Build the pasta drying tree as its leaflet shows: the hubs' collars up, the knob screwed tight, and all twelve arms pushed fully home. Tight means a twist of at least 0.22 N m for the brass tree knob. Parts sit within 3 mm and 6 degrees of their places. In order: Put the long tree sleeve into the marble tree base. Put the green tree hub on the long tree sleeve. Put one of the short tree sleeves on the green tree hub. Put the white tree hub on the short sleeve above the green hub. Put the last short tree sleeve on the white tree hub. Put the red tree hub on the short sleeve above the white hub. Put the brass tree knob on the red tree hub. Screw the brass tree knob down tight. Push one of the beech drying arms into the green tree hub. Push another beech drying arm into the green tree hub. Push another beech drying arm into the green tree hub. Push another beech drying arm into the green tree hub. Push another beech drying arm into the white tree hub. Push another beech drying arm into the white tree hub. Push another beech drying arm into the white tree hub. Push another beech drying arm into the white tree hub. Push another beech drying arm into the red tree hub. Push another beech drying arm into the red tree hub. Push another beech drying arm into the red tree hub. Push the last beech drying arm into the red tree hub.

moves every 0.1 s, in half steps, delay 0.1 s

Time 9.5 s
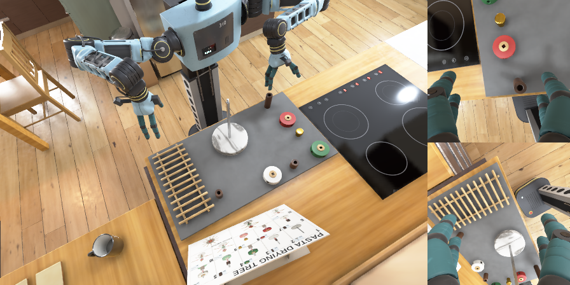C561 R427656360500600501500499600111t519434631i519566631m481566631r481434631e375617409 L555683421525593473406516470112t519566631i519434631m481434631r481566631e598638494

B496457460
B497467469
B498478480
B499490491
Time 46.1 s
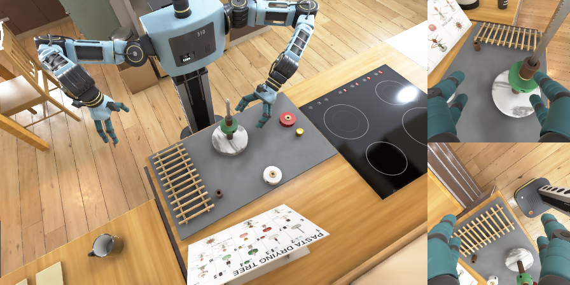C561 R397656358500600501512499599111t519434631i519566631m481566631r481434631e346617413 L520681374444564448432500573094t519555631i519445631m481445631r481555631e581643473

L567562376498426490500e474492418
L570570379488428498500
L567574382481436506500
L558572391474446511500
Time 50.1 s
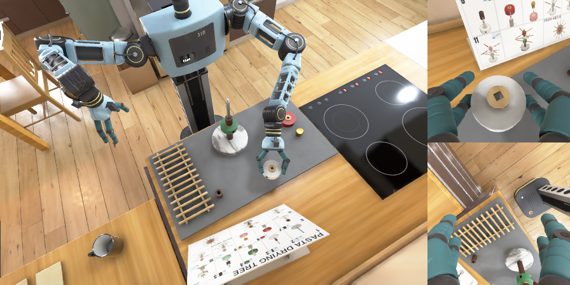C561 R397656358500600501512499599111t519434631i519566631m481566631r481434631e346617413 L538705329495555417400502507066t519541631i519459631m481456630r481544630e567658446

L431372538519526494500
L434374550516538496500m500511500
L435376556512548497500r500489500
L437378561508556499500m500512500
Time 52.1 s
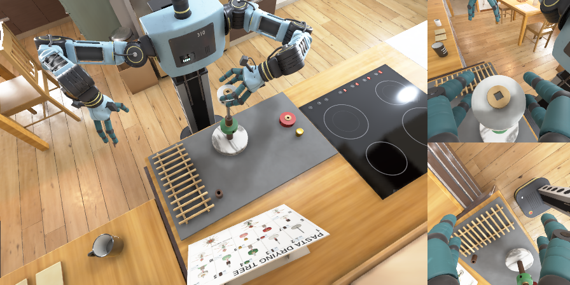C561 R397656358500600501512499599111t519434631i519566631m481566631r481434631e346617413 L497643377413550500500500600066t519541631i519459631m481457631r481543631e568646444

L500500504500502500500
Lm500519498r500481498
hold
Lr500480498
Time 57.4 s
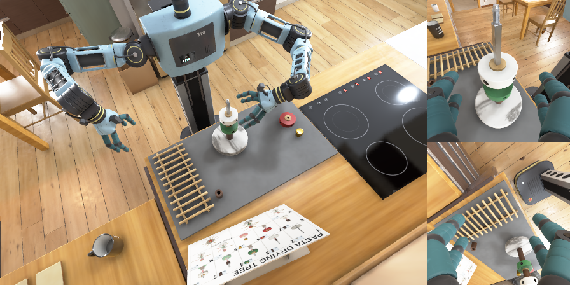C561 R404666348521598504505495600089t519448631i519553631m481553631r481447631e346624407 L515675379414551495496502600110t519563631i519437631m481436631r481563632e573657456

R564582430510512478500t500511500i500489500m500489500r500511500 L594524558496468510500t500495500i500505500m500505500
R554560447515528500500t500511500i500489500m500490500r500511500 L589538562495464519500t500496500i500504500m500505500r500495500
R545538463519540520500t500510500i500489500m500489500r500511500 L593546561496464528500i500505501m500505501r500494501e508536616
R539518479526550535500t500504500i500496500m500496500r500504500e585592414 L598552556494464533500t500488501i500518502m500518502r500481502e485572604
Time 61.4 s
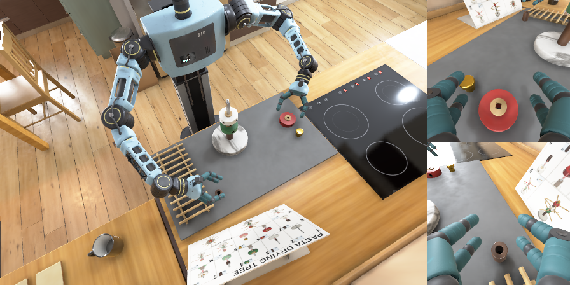C561 R486706311586550509510500401052t519466631i519534631m481534631r481466631e395661367 L569709401462550422410500544093t519555631i519446631m481446631r481555631e567671516

R500554500 L498498501
R501560502
R501556502
R499546503t500506500i500494500m500494500r500506500
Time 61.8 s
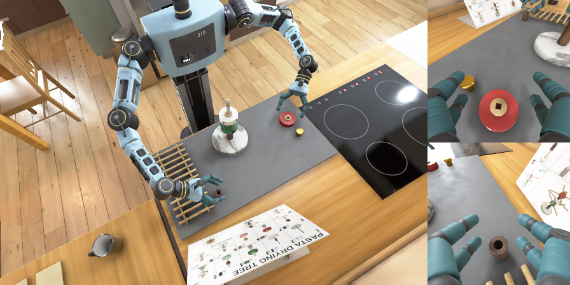C561 R486714311586550509510500401052t519466631i519534631m481534631r481466631e398664367 L569709400462550422410500544093t519555631i519446631m481446631r481555631e567671516

R499530503t500512500i500488500m500488500r500512500
Rt500512500i500488500m500488500r500512500
Rt500505500i500495500m500495500r500505500
Rt500507498i500489497m500488497r500511497
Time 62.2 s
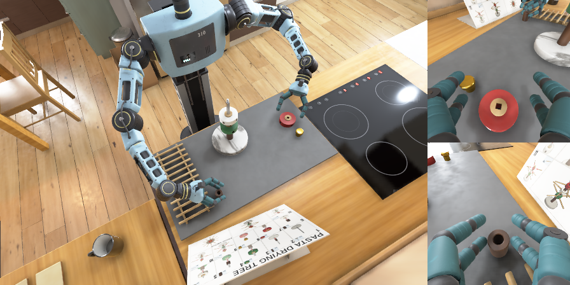C561 R486719311586550509510500401030t519477631i519523631m481524631r481476631e401667368 L569709400462550422410500544093t519555631i519446631m481446631r481555631e567671516

R496500502t500515495i500477491m500476491r500524491
Rt500524490i500465483m500465482r500535483
Rt500520491i500471484m500465481r500536481
Rt500508496i500488493m500469485r500531485
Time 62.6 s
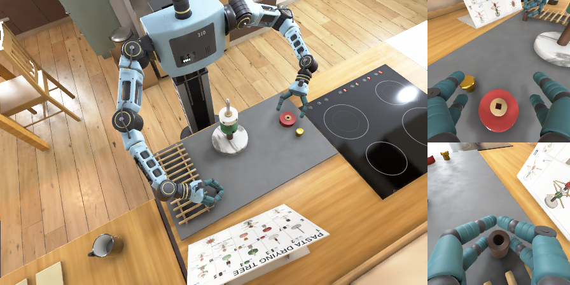C561 R486719311586550509510500401000t519492626i519502623m481520630r481479630e401667368 L569709400462550422410500544093t519555631i519446631m481446631r481555631e567671516

R499496503500498500500t500489505i500517508m500499501r500502501
R500478506r500503501
R502452510500496500500m500498501
R505418526501490502500r500505500
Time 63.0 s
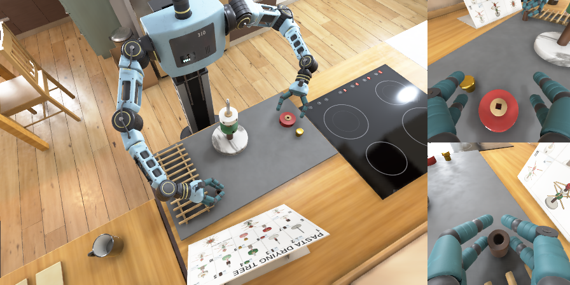C561 R486718311586550510511500401014t519483630i519514630m481522632r481478632e401667368 L569709400462550422410500544093t519555631i519446631m481446631r481555631e567671516

R511394545501482502500m500495500r500506499
R516382569503472503500m500494499
R522380584506466504500r500506498
R525382596507462506500m500493498r500507498
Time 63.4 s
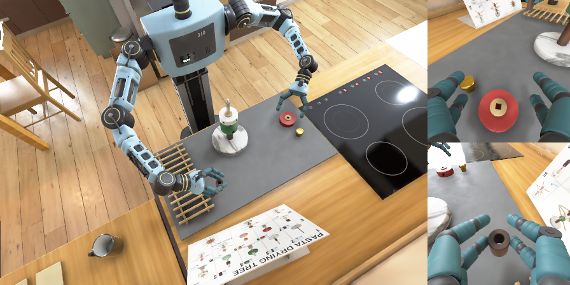C561 R488702319584551519521501402021t519481631i519519631m481522632r481478632e394661367 L569709400462550422410500544093t519555631i519446631m481446631r481555631e567671516

R526384602506462504500
R524382603505466502500m500492498r500508498e493452494
R521380600504472500500m500492498
R518378599502478499500m500491497r500509497
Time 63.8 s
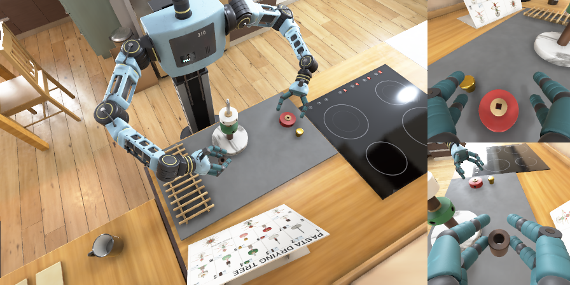C561 R492683335577552536539505408022t519481631i519519631m481522632r481478632e392653366 L569709400462550422410500544093t519555631i519446631m481446631r481555631e567671516

R515376596502482499500
R513374597501486497500m500490497
R511374597502490495500r500510497
R512378599500492494500m500490497e488456503 Le501502497
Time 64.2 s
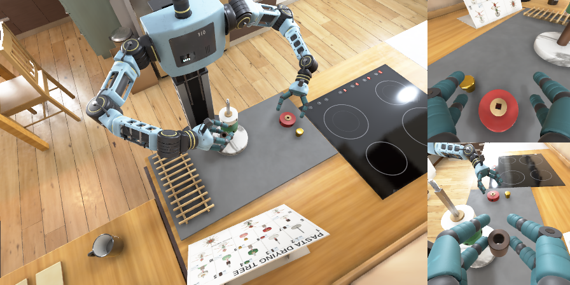C561 R495663350574552543547505412022t519481631i519519631m481521632r481478632e389646366 L569709400462550422410500544093t519555631i519446631m481446631r481555631e567671516

R511384602500492494500r500511496e494454502
R511400597498492494500m500489496 Le502498499
R510422589498492496500r500512496e504468500
R509442577497492497500m500488496
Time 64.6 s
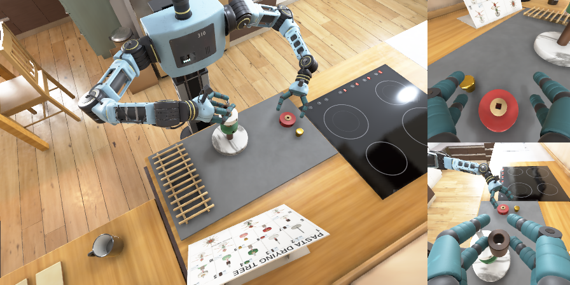C561 R497645366574550545551503414022t519481631i519519631m481521632r481479632e387639366 L569709400462550422410500544093t519555631i519446631m481446631r481555631e567672516

R507464562r500513496
R504480550497494497500
R504494540m500487496
R500500526r500514495
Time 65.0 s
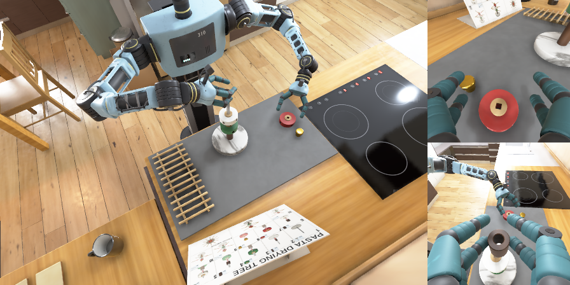C561 R499639376573551546553500415022t519481631i519519631m481521631r481479632e388636366 L569709400462550422410500544093t519555631i519446631m481446631r481555631e567671516

hold
Rm500486496r500515495
R497500503
Rr500515495
Rm500485496r500516495
hold
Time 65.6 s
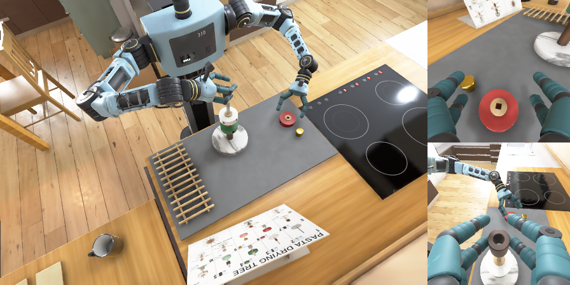C561 R499640378573550547554500416022t519481631i519519631m481521631r481479631e387636366 L569709400462550422410500544093t519555631i519446631m481446631r481555631e567671516

Rm500484495
R496504500502500495500r500517495
R496510500505500491500
R496520500m500483494r500517494
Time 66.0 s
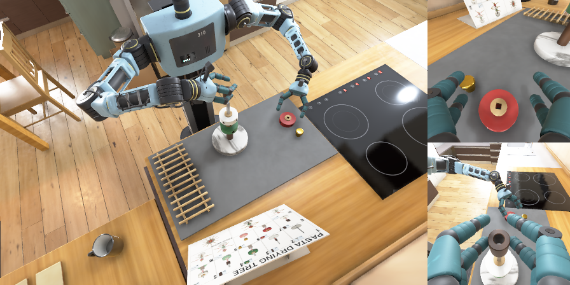C561 R499640378573550547554500416022t519481631i519519631m481521632r481479631e387636366 L569709400462550422410500544093t519555631i519446631m481446631r481555631e567671516

R496530502
R496536502r500518494
R496540502m500482494
R496540502r500518493
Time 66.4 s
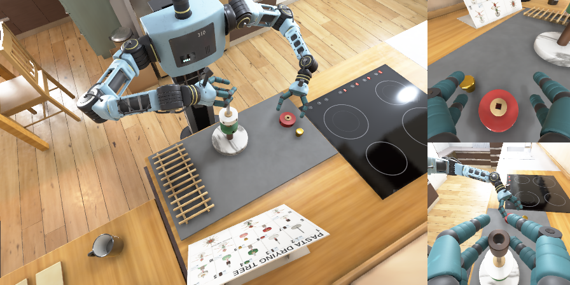C561 R499644378575546548554500416022t519481631i519519631m481521632r481479632e386640367 L569709400462550422410500544093t519555631i519446631m481446631r481555631e567671516

R496538502r500519493
R496526502m500481493
hold
hold
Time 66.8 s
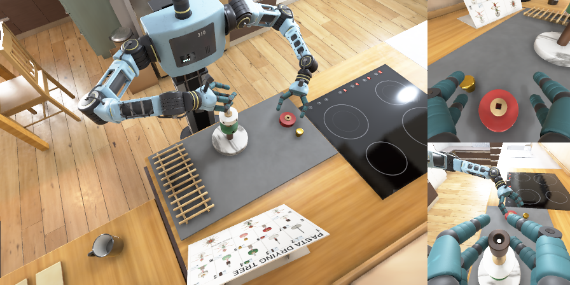C561 R499650378575546548554500416022t519481631i519519631m481521632r481479632e385642367 L569709400462550422410500544093t519555631i519446631m481446631r481555631e567671516

R499500503r500520493
Rm500480493r500520492
Rm500480492
R498508501r500521492
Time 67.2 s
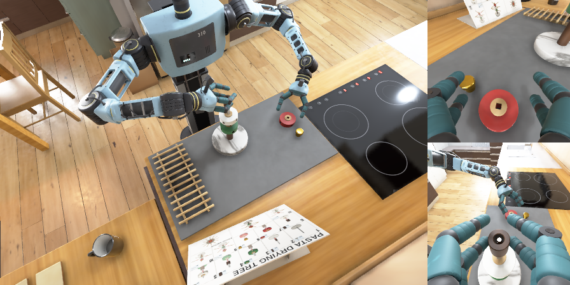C561 R499651378575546548554500416022t519481631i519519631m481521632r481479632e385642367 L569709400462550422410500544093t519555631i519446631m481446631r481555631e567671516

R496526502m500479492
R496544502e494514502
R496560502r500521491e493516503
R496560502m500479492r500522491
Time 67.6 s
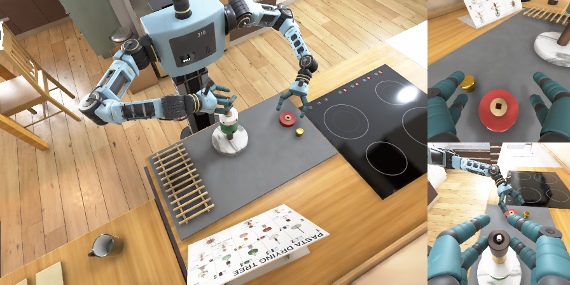C561 R499655378575546548554500416022t519481631i519519631m481521631r481479632e384644367 L569709400462550422410500544093t519555631i519446631m481446631r481555631e567671516

R497554503t500498500i500502500m500480492r500520491
R496534502t500486501i500514500m500492495r500508495
Rt500477501i500523500m500505498r500495498
Rt500480500m500509498r500491498
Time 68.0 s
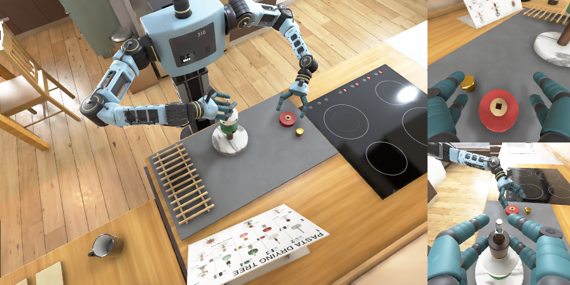C561 R499663378575546548554500416027t519478631i519522631m481521631r481479631e383646368 L569709400462550422410500544093t519555631i519446631m481446631r481555631e567671516

Rm500512499r500488499
Rm500515500r500485500
R498498501m500514502r500486502
Rr500489502
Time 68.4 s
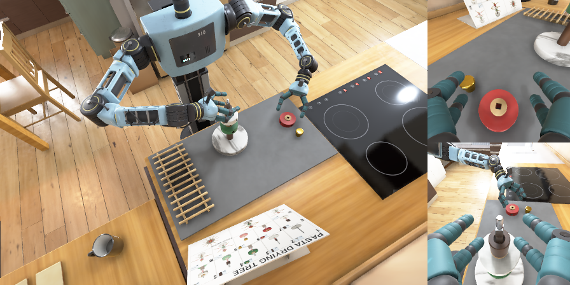C561 R499664378574546548554500416067t519458631i519541631m481532630r481469629e383647368 L569709400462550422410500544093t519555631i519446631m481446631r481555631e567671516

Rm500506501
Ri500501500
hold
R493498499 L496502502
R476496489 L496518502
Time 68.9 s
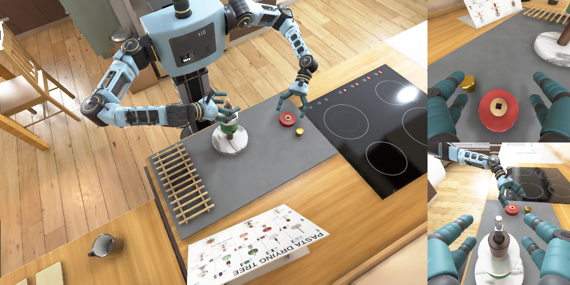C561 R499664378574546548554500416068t519458631i519542631m481542631r481458631e383647368 L569709400462550422410500544093t519555631i519446631m481446631r481555631e567671516

R452496473 L496536502502498499500
R421496453 L496552502
R400498438 L496558502
R386504427 L496554502500500500500
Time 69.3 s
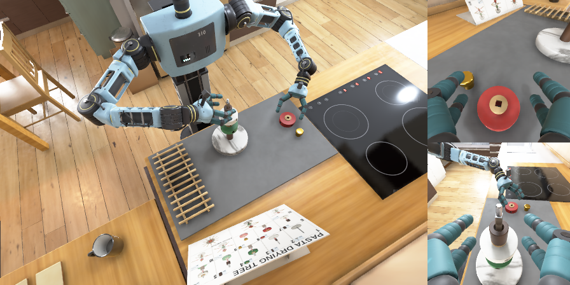C561 R493663374575546548554500416068t519458631i519542631m481542631r481458631e379647370 L569714400462550422410500544093t519555631i519446631m481446631r481555631e566673515

R380514423501498502500 L498544501t500493500i500507500m500508500r500493500
R381532420e452498531 L498530501t500488500i500512500m500513500r500488500
R383544424501496502500 Lt500488500i500512500r500488500
R384550425502496504500 Lt500497500i500505500m500505500r500495500
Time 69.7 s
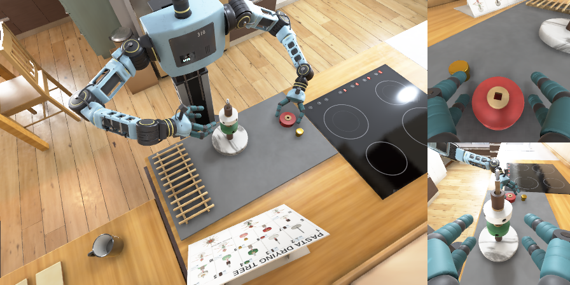C561 R472666360574547548554500416068t519458631i519542631m481542631r481458631e367647377 L569722400462550422410500544078t519547631i519453631m481453631r481548631e564678514

R383550430 Lt500489499i500518499m500519499r500482499
R388546436502500506500 Lt500480498i500531495m500532495r500468496
R399538447500502506500 Lt500477497i500535493m500537493r500463493
R419530456500504506500 L499500503t500506500i500491500m500501500r500498500
